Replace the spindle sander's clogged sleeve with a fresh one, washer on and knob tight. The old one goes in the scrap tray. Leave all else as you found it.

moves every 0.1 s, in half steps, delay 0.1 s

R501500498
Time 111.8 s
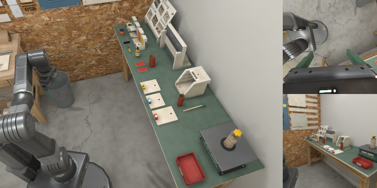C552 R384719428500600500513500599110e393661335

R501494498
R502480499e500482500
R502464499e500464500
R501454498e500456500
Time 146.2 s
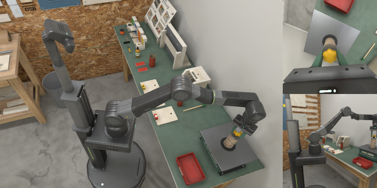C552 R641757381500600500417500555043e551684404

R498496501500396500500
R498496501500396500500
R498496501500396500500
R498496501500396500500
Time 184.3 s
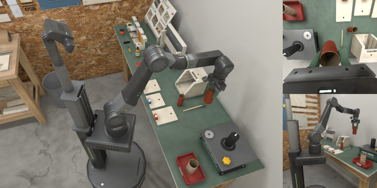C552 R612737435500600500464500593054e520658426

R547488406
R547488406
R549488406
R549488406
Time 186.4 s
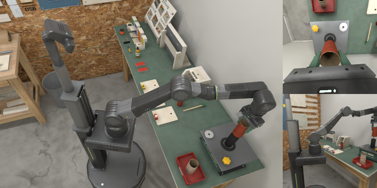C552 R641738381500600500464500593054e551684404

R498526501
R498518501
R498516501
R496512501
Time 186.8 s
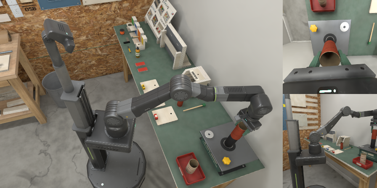C552 R641745381500600500464500593054e551683404

hold
hold
hold
hold
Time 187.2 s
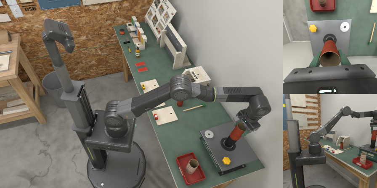C552 R641746381500600500464500593054e551683404

hold
R496498501
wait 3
R496518501
R496540501
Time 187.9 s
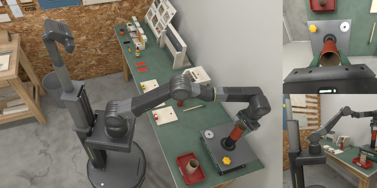C552 R641746381500600500464500593054e550683404

R498554501
R498560499
R498562499
R498560499
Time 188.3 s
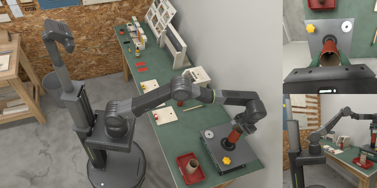C552 R640759381500600500464500593054e552685404

R496554501
R496546501
R498534501
R498524501
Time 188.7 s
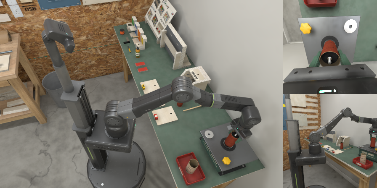C552 R640769381500600500464500593054e553687404

R498510501
hold
hold
R498500501500500500516
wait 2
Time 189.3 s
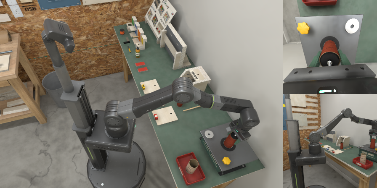C552 R641773381500600500464500593054e554688404

hold
hold
hold
R498486499
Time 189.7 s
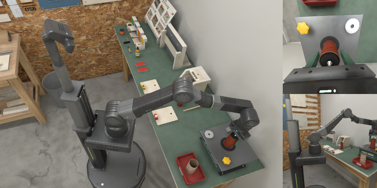C552 R641773381500600500464500593070e554688404

R496464499
R496440499500500500509
R496418501
R483418507
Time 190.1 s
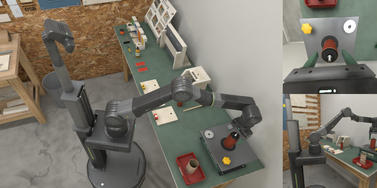C552 R640764381500600500464500593079e553686404

R457436523
R432464537
R418488546
R416512548
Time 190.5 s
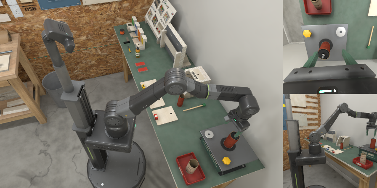C552 R630752387500600500464500593079e544675406

R420534547
R436556536
R458578521
R480590510
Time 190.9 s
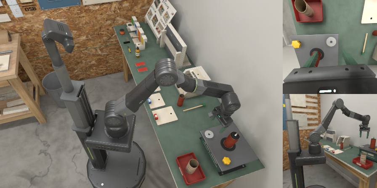C552 R615762396500600500464500593079e532665411

R493592504
R496578501
R496558499
R496534499
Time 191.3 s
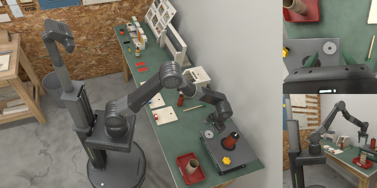C552 R614781397499600500464500593079e538669411

R498512501
hold
hold
hold
R499514498
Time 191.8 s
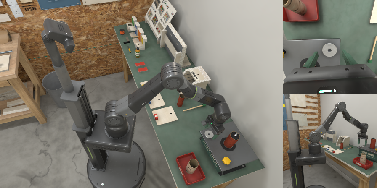C552 R614784397500600500464500593079e540671411

R500528500
R498532501
R498526501501500498500
R498514501
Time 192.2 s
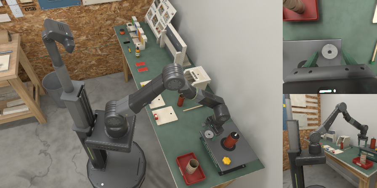C552 R614789397499600500464500593079e542673411

R498502499500500500500
hold
R498498501500500500473
hold
hold
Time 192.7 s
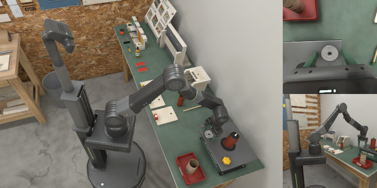C552 R614790397500600500464500593079e543674411

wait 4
R498498499500500500495
hold
hold
hold
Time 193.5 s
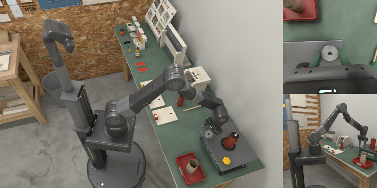C552 R614790397500600500464500593055e543674411

R498480501500494500500
R498456501500486500500
R498432501500478500500
R498416499500472500500
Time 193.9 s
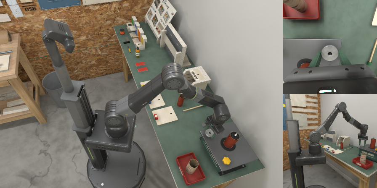C552 R614784397500600500457500591055e541672411

R498408499500468500500
R499406498500466500500
R505410496500466500500
R512420492500466500500
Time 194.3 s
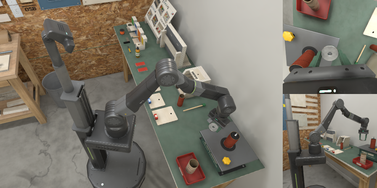C552 R614765397500600500437500577055e533665411

R526438484500466500500
R540454473500468500500
R558474464500468500500
R568490456500468500500
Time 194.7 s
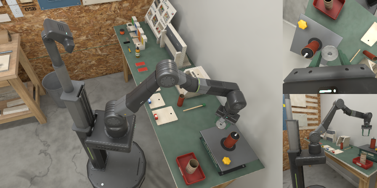C552 R621752392500600500419500559055e533666409

R572498455500468500500
R568500456499470498500
R553500467499478498500
R535500479499486498500
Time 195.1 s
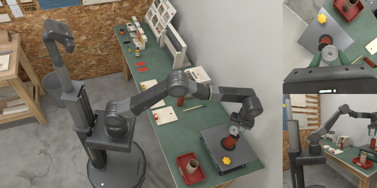C552 R637752383500600500408500539055e546678405

R515498489499492498500
hold
hold
hold
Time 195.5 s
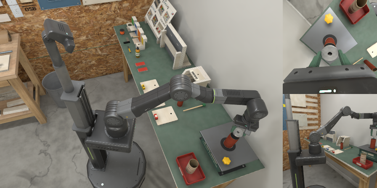C552 R640752381500600500406500534055e550683403

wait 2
R499508502
R499518504
R499520502
R498520501
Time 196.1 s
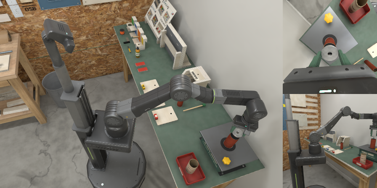C552 R640754381500600500406500534055e551684404

R498520499
R498518501
R498518501
R496516501
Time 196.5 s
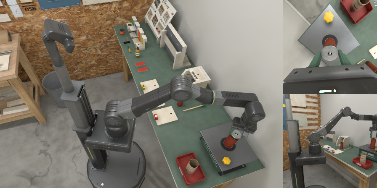C552 R641759381500600500406500534055e552685404

R496510501
hold
R498502501
hold
R498502501500500500517
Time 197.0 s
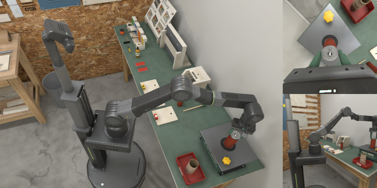C552 R640761381500600500406500534055e552685404

hold
hold
hold
R496492499500498500494
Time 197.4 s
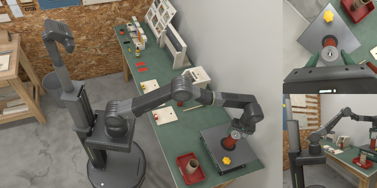C552 R641762381500600500406500534072e552685404

R496474499500492500500
R496456495500482500500
R488454474500472500504
R479464450500466500500
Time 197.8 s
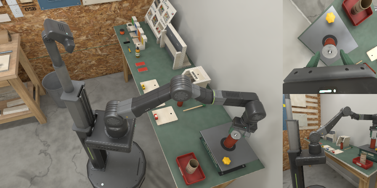C552 R640755380500600500403500525066e551684404

R468482428500464500500
R464500417500462500500
R462514417500462500500
R467524424500462500500
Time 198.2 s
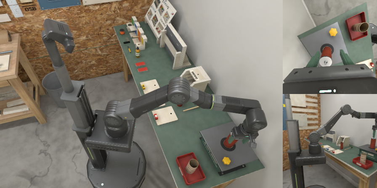C552 R634753364500600500400500497066e548680397

R474540443500464500500
R482558460500464500500
R489574478500464500500
R493580492500464500500
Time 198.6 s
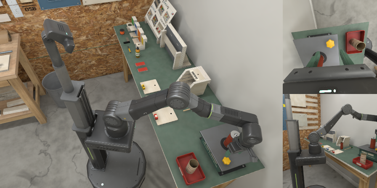C552 R629764353500600501405500470066e547681390

R496568499499472498500
R496548501499480498500
R498524501
hold
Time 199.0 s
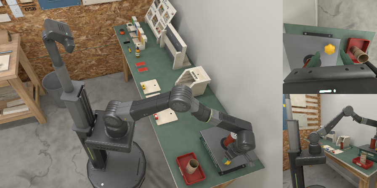C552 R628777352500600501412500452066e549685389

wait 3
R499498502
hold
R499498502
hold
hold
R498514501
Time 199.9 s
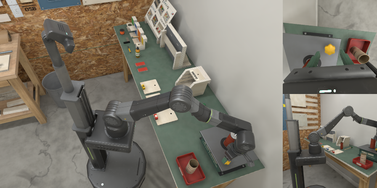C552 R629777353500600501412501452066e550685389

R498530501
R499540502
R499540502498500501500
R498536501
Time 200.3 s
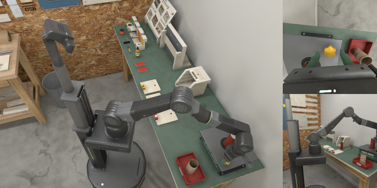C552 R629783353500600501412500452066e551687388

R498528501
R498516501
hold
hold
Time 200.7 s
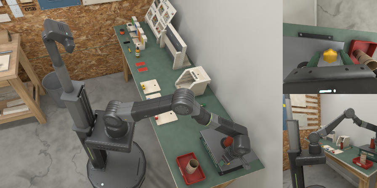C552 R629790353500600500412500452066e553690388

R498498501500500500472
R498498501
hold
hold
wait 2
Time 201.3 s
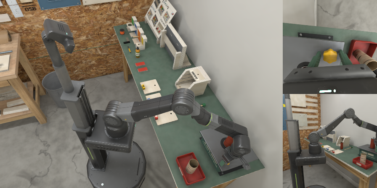C552 R629790353500600500412500452049e553690388

hold
hold
R498498501500500500492
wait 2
R496476501500494500500
R496448501500488500504
R499420502499482498500
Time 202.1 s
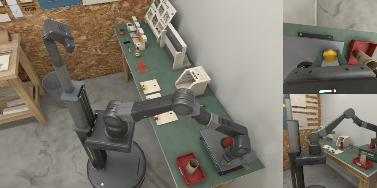C552 R629788353500600500413500451043e553689388

R499406502500476500500
R498396501500474500500
R499394502500474500500
R505396515500472500500
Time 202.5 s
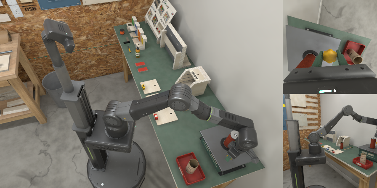C552 R629769353500600500422500437043e548682389

R512406534501470502500
R522434560500468500500
R532464584500470500500
R535486594500472500500
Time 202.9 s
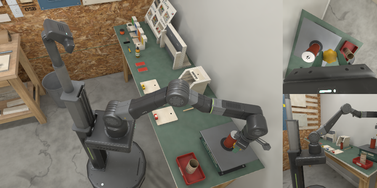C552 R632750360500600500438500421043e546679394

R534496590500476500500
R525500570502482499500
R517500549502488499500
R508500525500494500500
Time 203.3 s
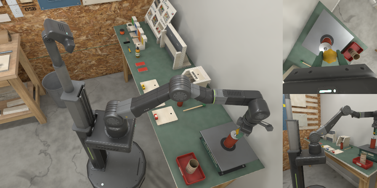C552 R639748378500600500454500411043e550682402

hold
hold
hold
hold
hold
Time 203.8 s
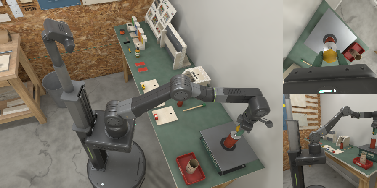C552 R641748381500600500456500410043e551683404

R496498499
hold
R498498499
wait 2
R498512501
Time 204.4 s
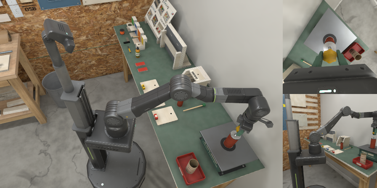C552 R640748381500600500456500410043e551683404

R496524501
R496526501
R498520501
R498516501
